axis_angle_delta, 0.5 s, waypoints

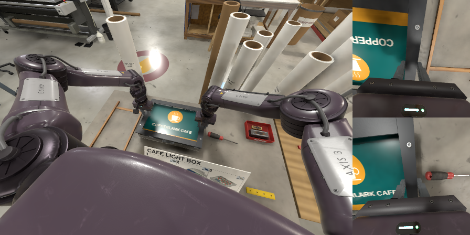R 512 18 966, 0 0 -100, 15 -99 0, 32. L 456 389 967, 0 0 -100, -16 99 0, 32. Base. Head 23 57. Camera 122 31 1621, 49 21 -84, 39 -92 0

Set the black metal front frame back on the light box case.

right position: 0.0 0.0 -0.8; rotation: -0.43 0.88 -0.17 0.1; gripper: 0.0
left position: 0.0 0.0 -0.8; rotation: -0.63 0.70 0.34 0.2; gripper: 0.0
base: 0.0 0.0 0.0
